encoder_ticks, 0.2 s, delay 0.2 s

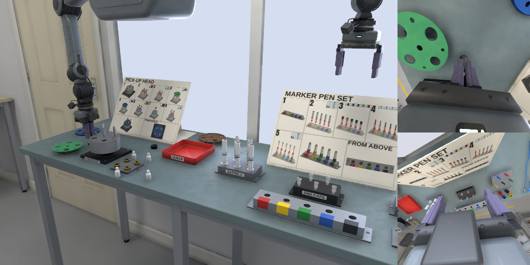R joints -45 121 18 101 -55 15 123, 434 -483 359, 0 0 -100, 0 -100 0, 94. L joints 13 82 -108 101 5 -19 6, 23 491 47, 0 0 -100, 100 10 0, 9. Torso joints 701. Base. Camera -607 -776 496, 69 65 -32, 68 -74 -2
1536,3420,2251,3203,1417,2217,3445,94,2201,2980,816,3198,2104,1831,2121,9,701,0,0,2048

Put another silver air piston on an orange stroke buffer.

1535,3420,2251,3203,1418,2217,3446,94,2201,3014,818,3240,2104,1822,2109,0,701,0,0,2048
